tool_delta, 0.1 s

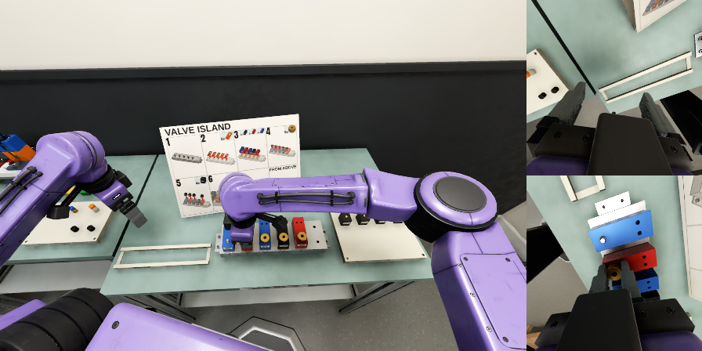R -46 534 238, 0 100 0, 7 0 100, 23. L -359 465 282, 0 100 0, 84 0 -54, 92. Base. Head 14 49. Camera 613, 0 75 66, 100 0 0

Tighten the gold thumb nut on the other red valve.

R502498499500500570477 L499499500500500500500 B500500500
